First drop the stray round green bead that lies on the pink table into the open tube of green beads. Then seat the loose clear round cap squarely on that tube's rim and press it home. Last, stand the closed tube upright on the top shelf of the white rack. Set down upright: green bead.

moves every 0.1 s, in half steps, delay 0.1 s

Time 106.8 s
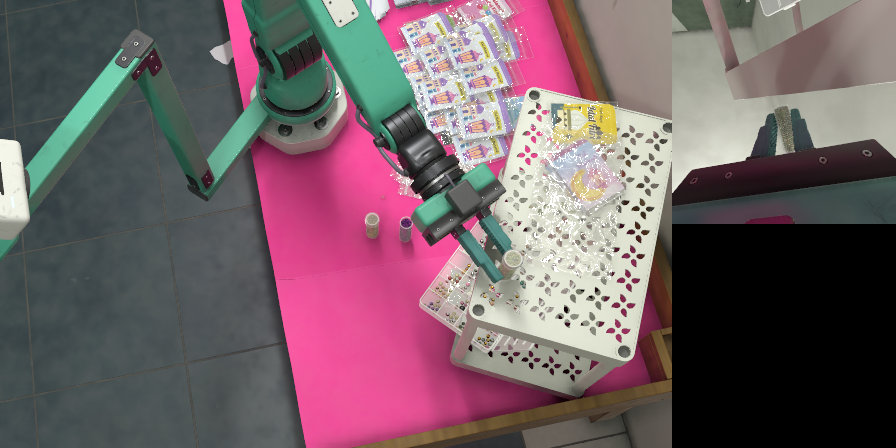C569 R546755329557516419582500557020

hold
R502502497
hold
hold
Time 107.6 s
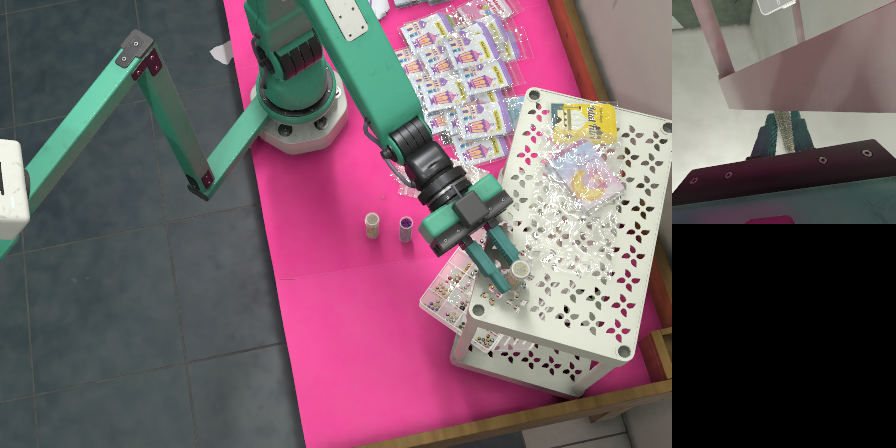C569 R547756327557515419582500558020

hold
hold
hold
hold
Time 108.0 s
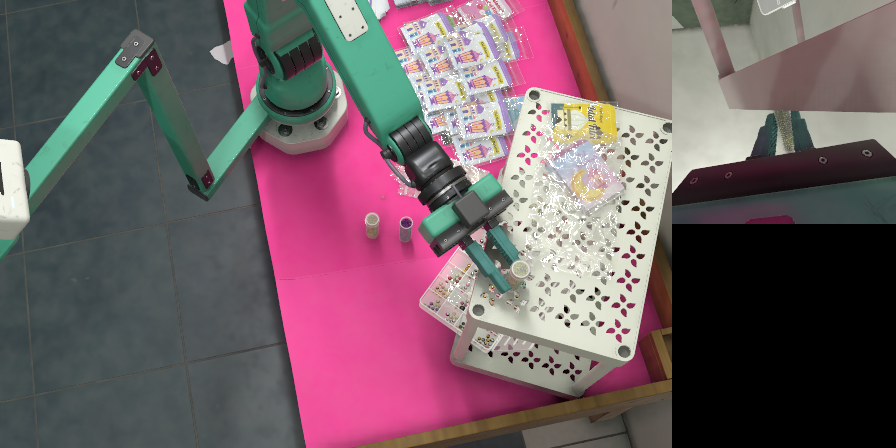C569 R547756327557515419582500558020

hold
hold
hold
hold
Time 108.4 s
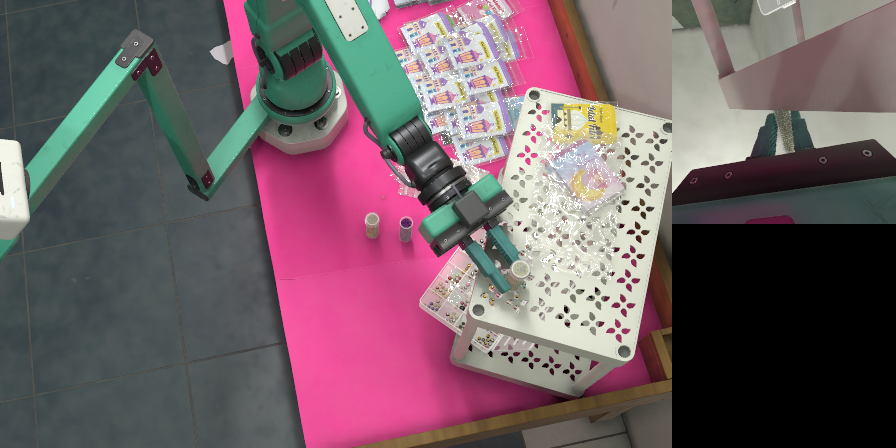C569 R547756327557515419582500558020

hold
hold
hold
hold
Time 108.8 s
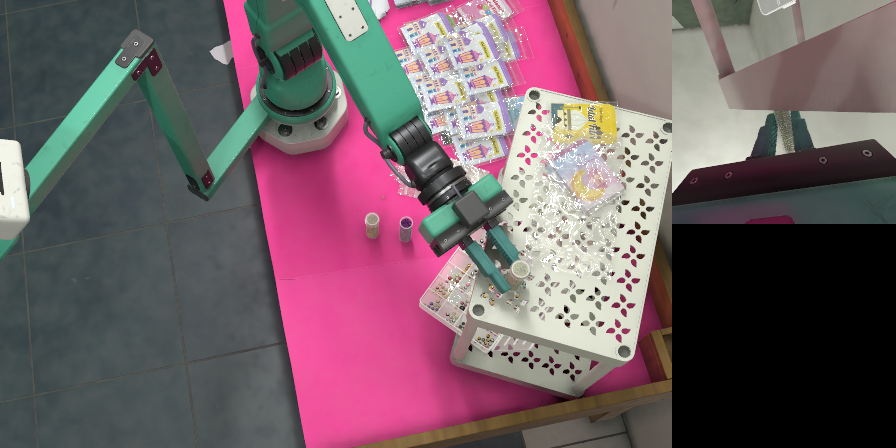C569 R547756327557515419582500558020

hold
hold
hold
hold
